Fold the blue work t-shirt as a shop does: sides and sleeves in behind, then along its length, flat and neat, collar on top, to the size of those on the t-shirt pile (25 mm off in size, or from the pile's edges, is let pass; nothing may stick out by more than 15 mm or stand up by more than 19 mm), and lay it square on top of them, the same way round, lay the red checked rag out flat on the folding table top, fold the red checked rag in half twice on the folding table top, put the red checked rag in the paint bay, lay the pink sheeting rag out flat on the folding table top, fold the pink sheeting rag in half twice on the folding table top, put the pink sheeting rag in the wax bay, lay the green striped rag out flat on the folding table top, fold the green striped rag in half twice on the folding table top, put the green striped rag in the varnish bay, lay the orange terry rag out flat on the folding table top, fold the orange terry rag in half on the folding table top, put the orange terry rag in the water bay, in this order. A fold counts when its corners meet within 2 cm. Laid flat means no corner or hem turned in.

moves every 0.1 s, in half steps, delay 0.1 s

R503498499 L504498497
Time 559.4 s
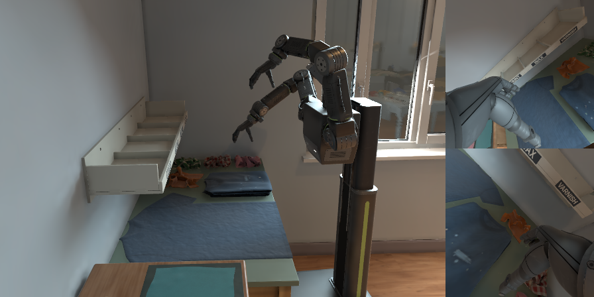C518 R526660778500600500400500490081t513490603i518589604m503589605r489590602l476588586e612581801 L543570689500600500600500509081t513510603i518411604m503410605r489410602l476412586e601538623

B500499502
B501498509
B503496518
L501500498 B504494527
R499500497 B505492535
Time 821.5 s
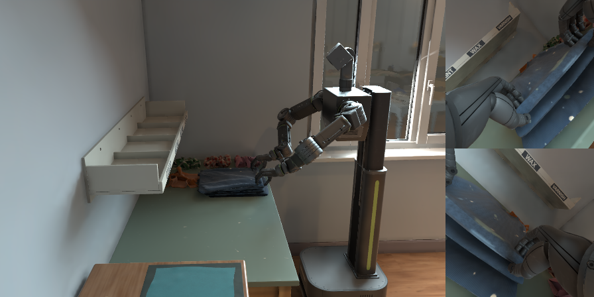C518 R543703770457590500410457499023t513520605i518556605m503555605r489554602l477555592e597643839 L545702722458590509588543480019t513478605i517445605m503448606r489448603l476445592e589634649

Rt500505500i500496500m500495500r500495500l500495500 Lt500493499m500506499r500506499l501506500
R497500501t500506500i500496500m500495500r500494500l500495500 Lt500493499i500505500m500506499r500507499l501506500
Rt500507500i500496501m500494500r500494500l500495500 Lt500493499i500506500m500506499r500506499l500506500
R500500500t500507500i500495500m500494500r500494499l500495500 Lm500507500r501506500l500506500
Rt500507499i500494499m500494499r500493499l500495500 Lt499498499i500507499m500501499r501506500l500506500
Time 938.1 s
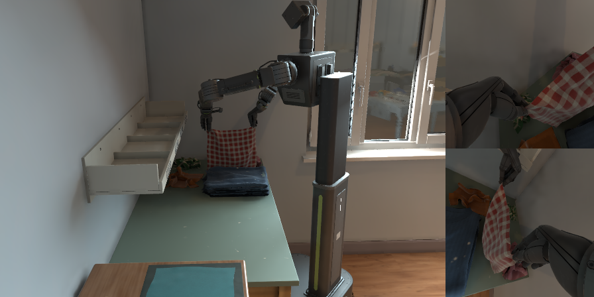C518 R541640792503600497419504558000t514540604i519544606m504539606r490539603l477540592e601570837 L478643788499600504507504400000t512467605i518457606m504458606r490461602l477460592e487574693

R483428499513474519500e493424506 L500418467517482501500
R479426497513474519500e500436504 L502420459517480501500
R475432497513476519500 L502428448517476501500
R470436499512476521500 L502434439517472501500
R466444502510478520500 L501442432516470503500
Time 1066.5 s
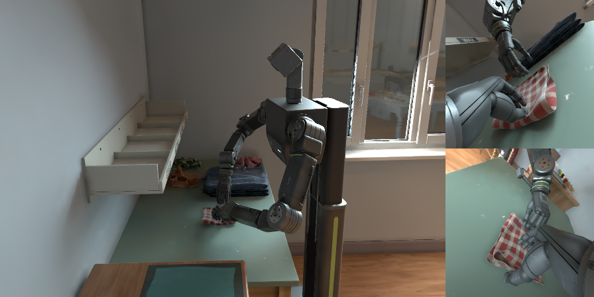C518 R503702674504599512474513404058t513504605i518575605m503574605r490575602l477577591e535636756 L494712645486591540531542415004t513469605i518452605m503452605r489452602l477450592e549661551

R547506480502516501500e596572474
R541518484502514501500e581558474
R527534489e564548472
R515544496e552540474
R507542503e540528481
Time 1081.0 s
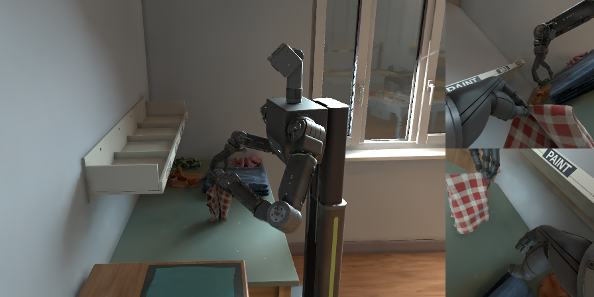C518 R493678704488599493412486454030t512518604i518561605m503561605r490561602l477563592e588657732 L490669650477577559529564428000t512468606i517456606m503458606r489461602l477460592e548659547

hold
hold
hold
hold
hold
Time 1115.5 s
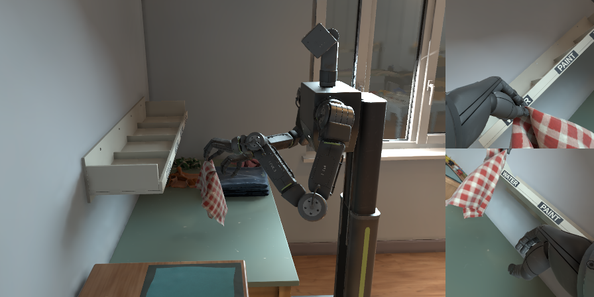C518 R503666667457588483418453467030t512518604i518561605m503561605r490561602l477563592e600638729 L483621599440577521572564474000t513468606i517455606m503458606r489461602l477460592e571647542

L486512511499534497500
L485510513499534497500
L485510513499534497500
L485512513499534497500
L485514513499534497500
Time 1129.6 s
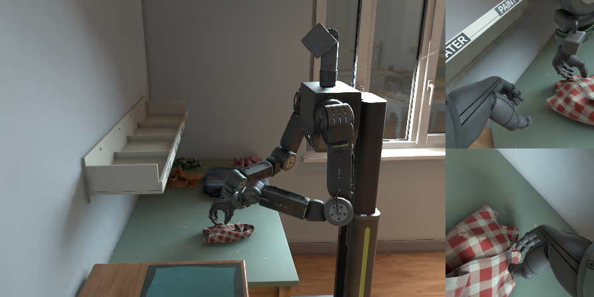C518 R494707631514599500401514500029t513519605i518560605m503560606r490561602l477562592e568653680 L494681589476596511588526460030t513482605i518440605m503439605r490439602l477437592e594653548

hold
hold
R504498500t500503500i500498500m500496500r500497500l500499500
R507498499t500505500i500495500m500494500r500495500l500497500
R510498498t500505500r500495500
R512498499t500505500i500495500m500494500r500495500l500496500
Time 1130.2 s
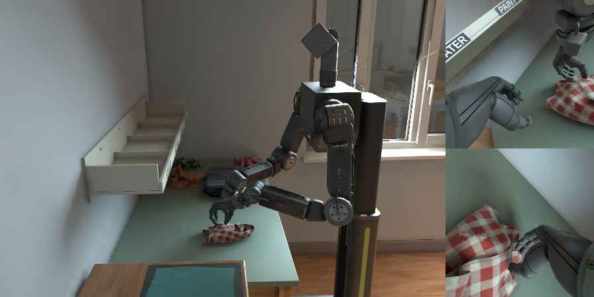C518 R494707631514599500401514500022t513522605i518557605m503556606r490557602l477561592e568653680 L494681589476596511588526460030t513482605i518440605m503439605r490439602l477437592e594653548

R512498499t500504500i500495500m500494500r500495500l500496500
R511498501t500504500i500495500m500494500r500495500l500495500
R509498500t500504500i500495500m500494499r500495500l500494500
R509496500t500505500i500495500m500494499r500495500l500494500
Rt500505500i500495500m500494500r500495500l500494500
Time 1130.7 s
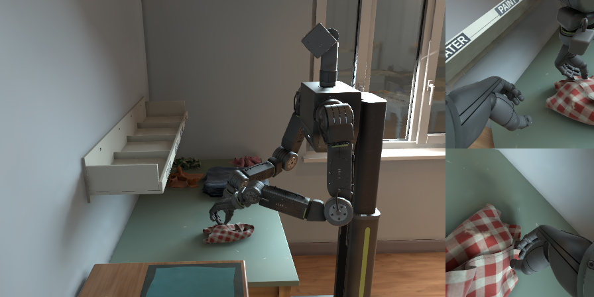C518 R496707630514599500401514500006t513529605i518549605m503547605r490549602l477553592e570653681 L494681589476596511588526460030t513482605i518440605m503439605r490439602l477437592e594653548

Rt499505500i500495500m500495500r500495500l500494500
R504500502t499505500i500494500m500495500r500495500l500494499
Rt500505500i500494500m500494500r500495500l500494499
Rt500507499i500494498r500495500l500494500
Rt500508499i500494498r500495500
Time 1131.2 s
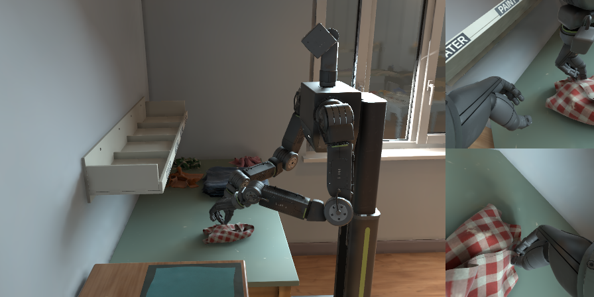C518 R497706630514599500401514500000t513531606i518543606m503542607r490543602l477544591e570653681 L494681589476596511588526460030t513482605i518440605m503439605r490439602l477437592e594653548

Rt500511497m501496498l500496500
Rt501516495i499493498m501497498
Rt502520493i498491496m501496497
hold
hold
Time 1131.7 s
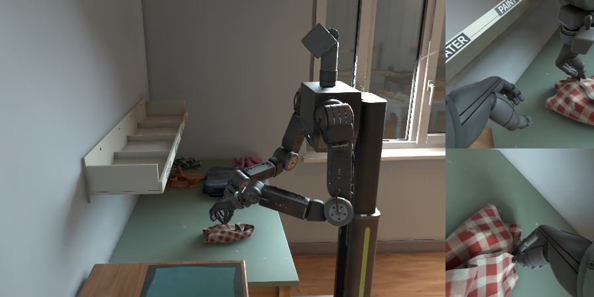C518 R497706630514599500401514500000t512536605i517543606m504538605r490538602l477540592e570653681 L494681589476596511588526460030t513482605i518440605m503439605r490439602l477437592e594653548

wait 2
R502494501
R503490504500498504500
R503482508500496509500
R504476511501496512500
R504470515500494515500
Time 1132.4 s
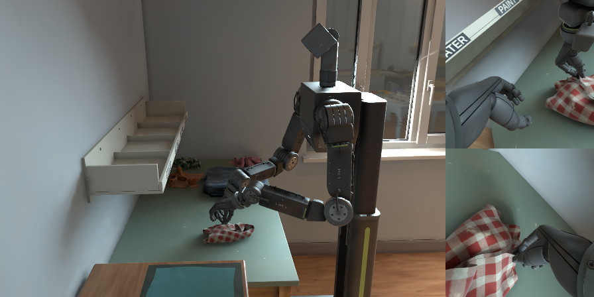C518 R497704631510599500401510498000t512536605i517543606m504538605r490538602l477540592e571654683 L494681589476596511588526460030t513482605i518440605m503439605r490439602l477437592e594653548

R502466519499492517500
R499466526500492520500
R495466529499490522500
R495468531499490522500
R493470530498490519500
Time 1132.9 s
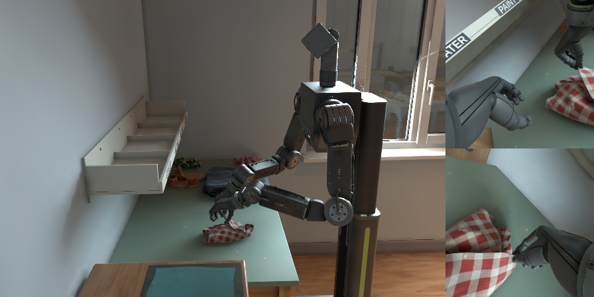C518 R496698635498600500400498493000t512536605i517542605m504538605r490538602l477540592e575654690 L494681589476596511588526460030t513482605i518440605m503439605r490439602l477437592e594653548

R493476530499490517500
R492480527499490513500
R493486523499492511500
R494490517
hold
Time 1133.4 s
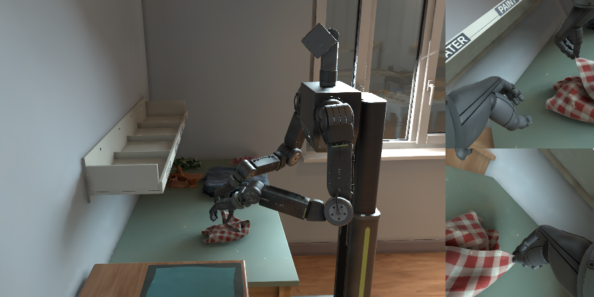C518 R494694641488599499402488487000t512536605i517542605m504538605r490538602l477540592e577653697 L494681589476596511588526460030t513482605i518440605m503439605r490439602l477437592e594653548

R500496504499498502500
hold
hold
hold
hold
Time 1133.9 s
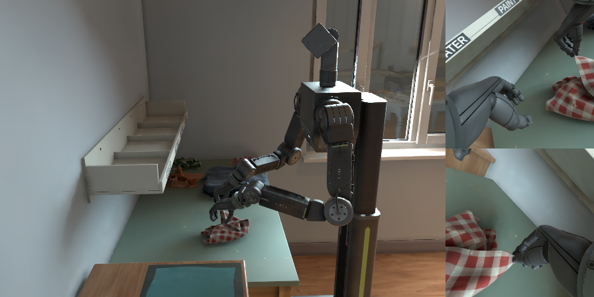C518 R493693642487599498402487485000t512536605i517542605m504538605r490538602l477540592e577653698 L494681589476596511588526460030t513482605i518440605m503439605r490439602l477437592e594653548

R501492503499500502500
R503482504499500506500
R505466504499500511500e506496516
R506450505498498514500
R506436507497498521500
R505424509496496522500
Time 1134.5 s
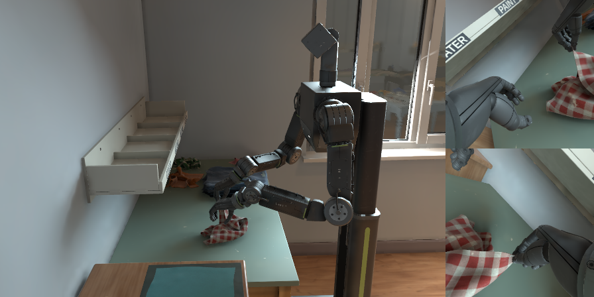C518 R493686643480598497403479485000t512536605i517542605m504538605r490538602l477540592e578652701 L494681589476596511588526460030t513482605i518440605m503439605r490439602l477437592e594653548

R506416507494496526500
R505412504496496527500
R504412502495494529500
R503412499495494529500
R500412500494492528500e501492522
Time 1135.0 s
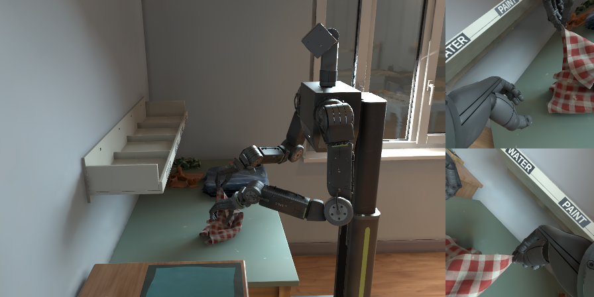C518 R493668643462592493410461483000t512536605i517542605m504538605r490538602l477540592e581651705 L494681589476596511588526460030t513482605i518440605m503439605r490439602l477437592e594653548

R498412499494492528500e499492522
R498414499493492530500e496490522
R496418498493492530500
R496418498494492528500
R495416497494492526500
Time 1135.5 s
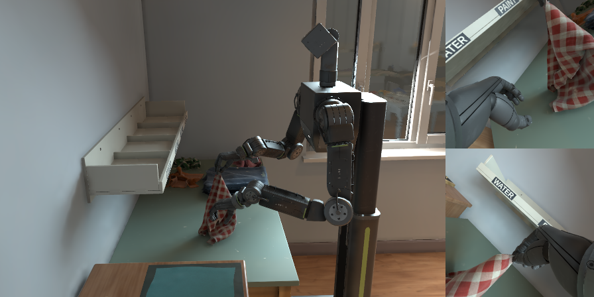C518 R492649643443581485421442480000t512536605i517542605m504538605r490538602l477540592e581649710 L494681589476596511588526460030t513482605i518440605m503439605r490439602l477437592e594653548

R495414496494492526500
R494414495494492526500
R494414495493492525500
R492416494493492525500
R494416495493494523500
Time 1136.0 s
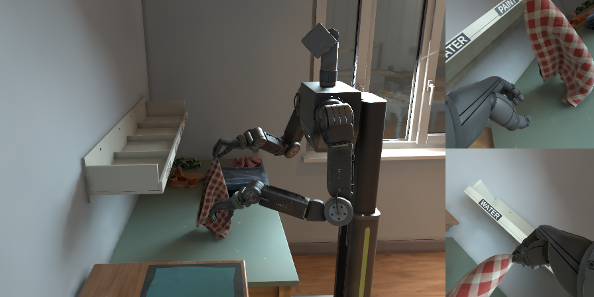C518 R489631641431569479434428479000t512536605i517542605m504538605r490538602l477540592e577648711 L494681589476596511588526460030t513482605i518440605m503439605r490439602l477437592e594653548

R494418495493494523500e471490504
R495424496493494521500
R495432496494494517500
R495446496494496513500
R497460496498496510500
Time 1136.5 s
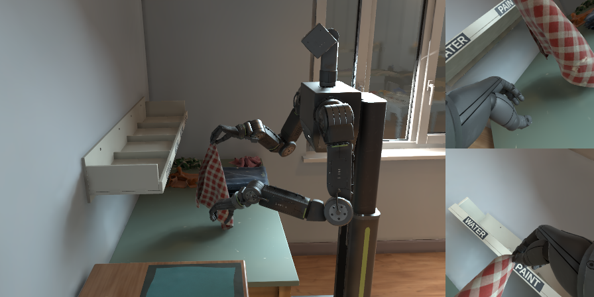C518 R488618640424560474444420480000t512536605i517542605m504538605r490538602l477540592e571646711 L494681589476596511588526460030t513482605i518440605m503439605r490439602l477437592e594653548

R499476497497498505500
hold
R503494499499500502500
hold
hold
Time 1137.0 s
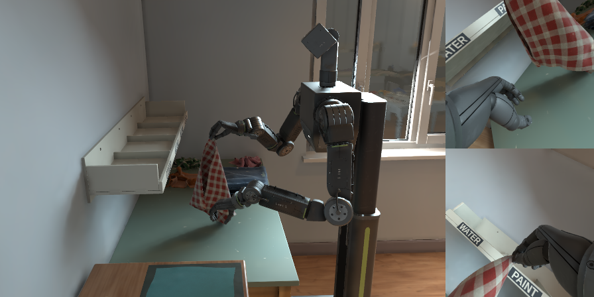C518 R487615640423558472446418480000t512536605i517542605m504538605r490538602l477540592e570646711 L494681589476596511588526460030t513482605i518440605m503439605r490439602l477437592e594653548

hold
R502500501
hold
hold
hold
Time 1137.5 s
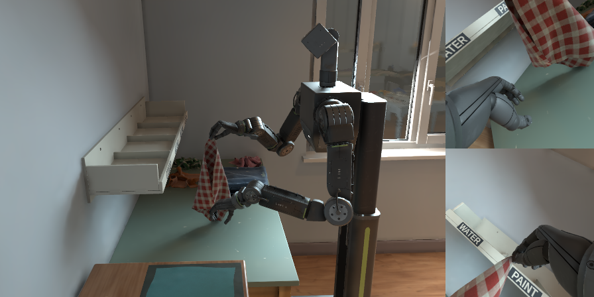C518 R487615640423558472446418480000t512536605i517542605m504538605r490538602l477540592e570646711 L494681589476596511588526460030t513482605i518440605m503439605r490439602l477437592e594653548

hold
hold
hold
hold
hold
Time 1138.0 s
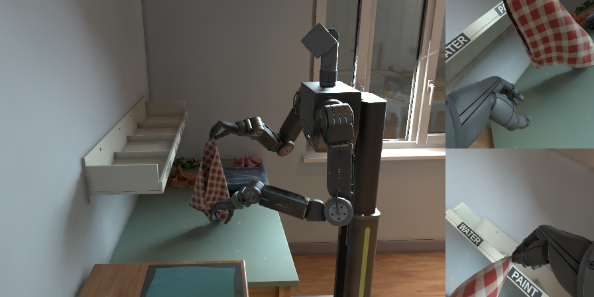C518 R487615640423558472446418480000t512536605i517542605m504538605r490538602l477540592e570646711 L494681589476596511588526460030t513482605i518440605m503439605r490439602l477437592e594653548

hold
hold
hold
hold
hold
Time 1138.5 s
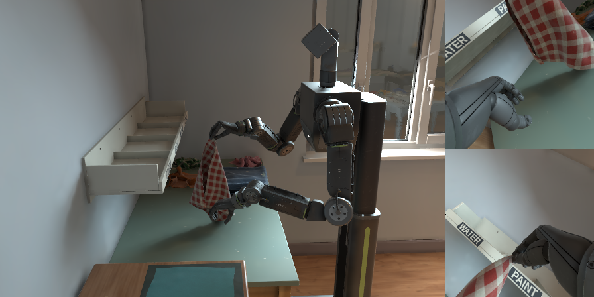C518 R487615640423558472446418480000t512536605i517542605m504538605r490538602l477540592e570646711 L494681589476596511588526460030t513482605i518440605m503439605r490439602l477437592e594653548

hold
hold
hold
hold
hold
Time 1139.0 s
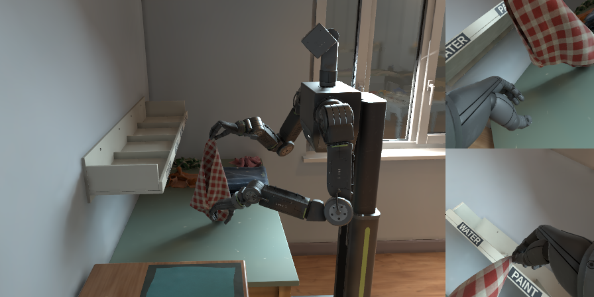C518 R487615640423558472446418480000t512536605i517542605m504538605r490538602l477540592e570646711 L494681589476596511588526460030t513482605i518440605m503439605r490439602l477437592e594653548

hold
hold
hold
hold
hold
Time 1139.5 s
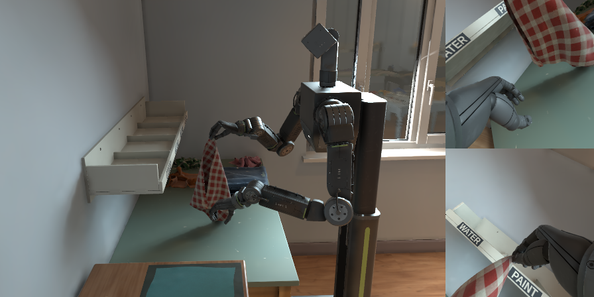C518 R487615640423558472446418480000t512536605i517542605m504538605r490538602l477540592e570646711 L494681589476596511588526460030t513482605i518440605m503439605r490439602l477437592e594653548

hold
hold
hold
hold
hold
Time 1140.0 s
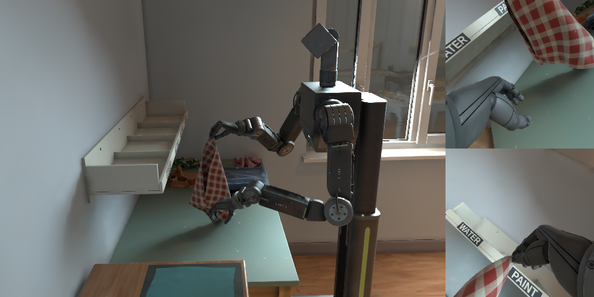C518 R487615640423558472446418480000t512536605i517542605m504538605r490538602l477540592e570646711 L494681589476596511588526460030t513482605i518440605m503439605r490439602l477437592e594653548

hold
hold
hold
hold
hold
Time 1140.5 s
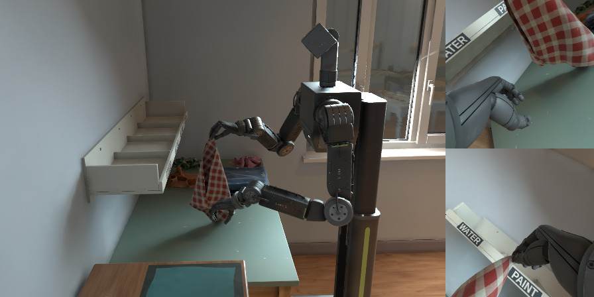C518 R487615640423558472446418480000t512536605i517542605m504538605r490538602l477540592e570646711 L494681589476596511588526460030t513482605i518440605m503439605r490439602l477437592e594653548

hold
hold
L502498501502498501500t500502500i500498500m500498500r500498500l500498500
L503496504506496501500
L503494508512492503500
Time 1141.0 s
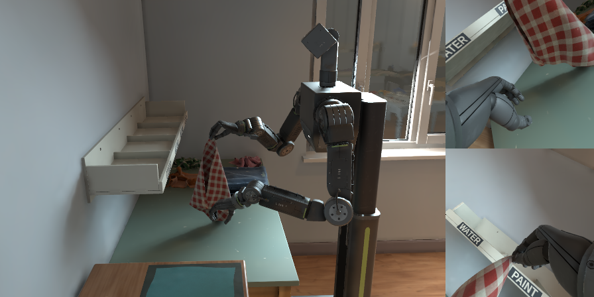C518 R487615640423558472446418480000t512536605i517542605m504538605r490538602l477540592e570646711 L494681589476596512588527461033t513483605i518438605m503438605r490438602l477436592e594653548

L504492511518490504500
L504492515523486507500
L506490516528482506500
L507490519530480507500
L505490518530480507500
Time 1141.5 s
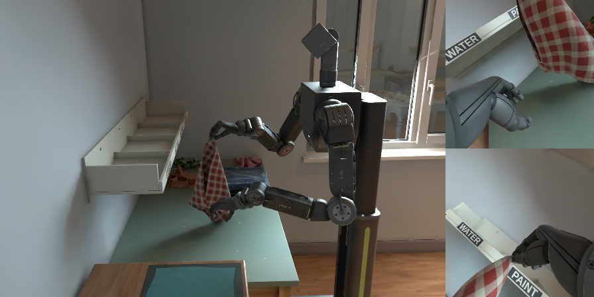C518 R487615640423558472446418480000t512536605i517542605m504538605r490538602l477540592e570646711 L494679592471592525590535475034t513484605i518438605m503437605r490437602l477435592e599655553

L505492518529480509500e529504531
L505492518531480510500e526502521
L507492519532480508500e525500514
L507492519532480508500e523500513
L507492519532482508500e523500517
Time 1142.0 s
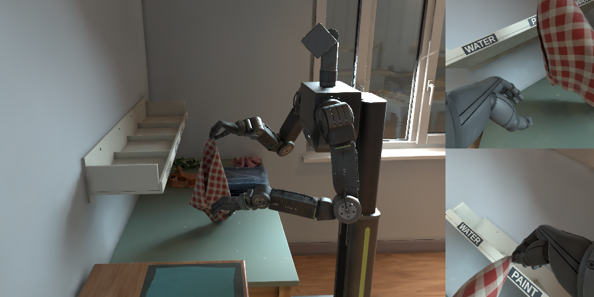C518 R487615640423558472446418480000t512536605i517542605m504538605r490538602l477540592e570646711 L495678596461583539590544496034t513484605i518438605m503437605r490437602l477435592e605655558

L507492519530482507500e522500524
L507492519530482507500e525502536
L509492519532480508500e527502546
L507492519532480508500
L507492519532480508500
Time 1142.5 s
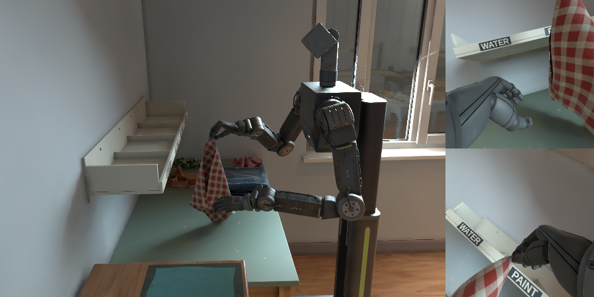C518 R487615640423558472446418480000t512536605i517542605m504538605r490538602l477540592e570646711 L495676601449570551586547521034t513484605i518438605m503437605r490437602l477435592e610656565

L506490520532480508500
L507492519530480507500
L507492519530480507500
L506492520530480507500
L506492520528482506500
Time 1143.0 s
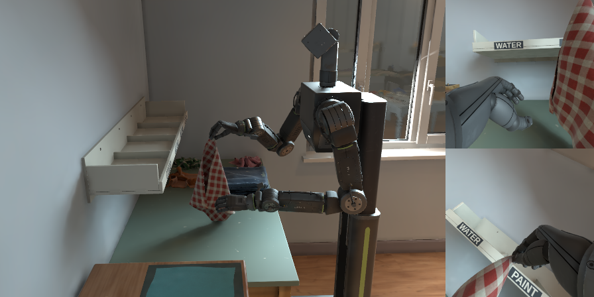C518 R487615640423558472446418480000t512536605i517542605m504538605r490538602l477540592e570646711 L496674605438555557579545543034t513484605i518438605m503437605r490437602l477435592e614655578

L505492518525484507500
L505494513519488507500
L505496509514492504500
hold
hold
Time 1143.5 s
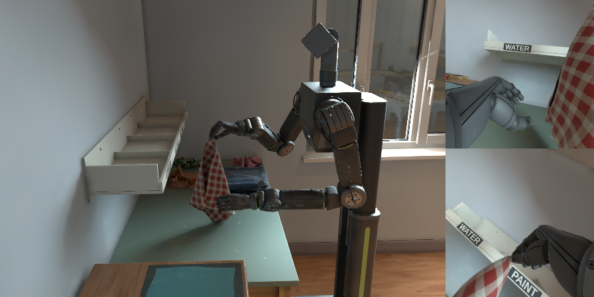C518 R487615640423558472446418480000t512536605i517542605m504538605r490538602l477540592e570646711 L496673608433546558574542553034t513484605i518438605m503437605r490437602l477435592e616654584

L502498501
hold
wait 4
Le498502490
Le498504486
Le498504481
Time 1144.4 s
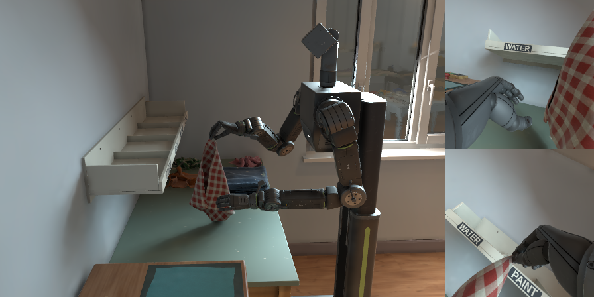C518 R487615640423558472446418480000t512536605i517542605m504538605r490538602l477540592e570646711 L496672608433546558574542553034t513484605i518438605m503437605r490437602l477435592e616654584

Le497504483
Le496502480
Le497502479
Le494504475
Le493504468
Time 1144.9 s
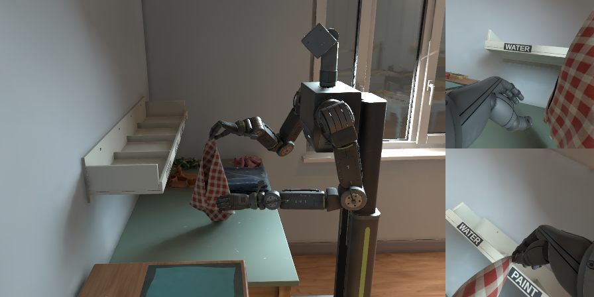C518 R487615640423558472446418480000t512536605i517542605m504538605r490538602l477540592e570646711 L496672608433546558574542553034t513484605i518438605m503437605r490437602l477435592e615654580

Le488506455
Le480506433
Lt500501500i500499500m500499500r500499500l500499500e468506408
L500498500502498501500e465504415
L498500499i500499500e472502443
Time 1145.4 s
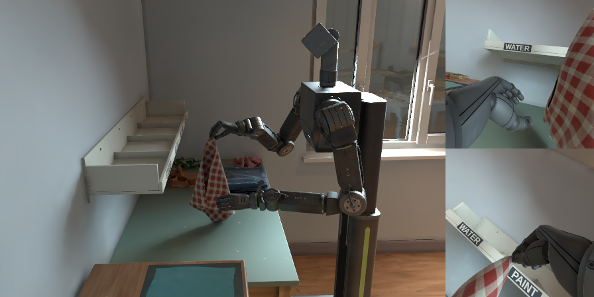C518 R487615640423558472446418480000t512536605i517542605m504538605r490538602l477540592e570646711 L496672608433546557574542553035t513484605i518437605m503436605r490437602l477434592e611656566

L496504505504498502500e478502476
L492506507503498504500e482502496
L490508513503496504500e481504507
L487508514503494504500e480504510
L484508515503494504500e475504511
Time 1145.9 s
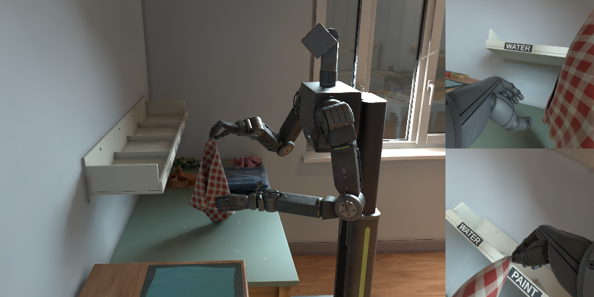C518 R487615640423558472446418480000t512536605i517542605m504538605r490538602l477540592e570646711 L494674610430544557572542556036t513485605i518437605m503436605r490436602l477434592e607656564

L484508515503494504500e472504507
L484508515503494504500e470504504
L483508517e469504501
L483506517501496503500e469504501
L483506517e466504502
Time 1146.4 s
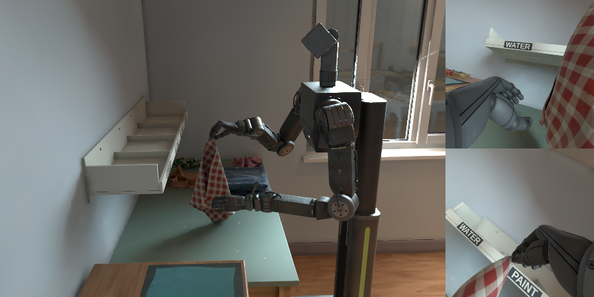C518 R487615640423558472446418480000t512536605i517542605m504538605r490538602l477540592e570646711 L491675613427542555569542559036t513485605i518437605m503436605r490436602l477434592e601657565

L483506517502498501500e467502500
L483506517e467502500
L482504516e467500500
L482504516e467500500
L482504516e466500502
